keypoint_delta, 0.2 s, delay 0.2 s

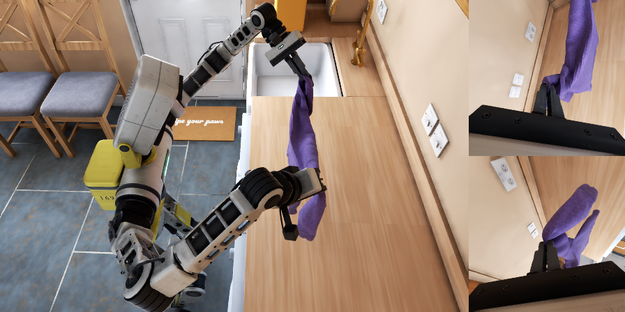R 158 641 430, 63 65 42, -73 68 5, 4. L 181 643 844, 57 64 -51, -73 68 4, 5. Base. Camera 1998, -3 77 64, 100 4 0

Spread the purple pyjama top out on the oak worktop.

R563525490525475488524486488 L562523481532482511521484511 B500500500
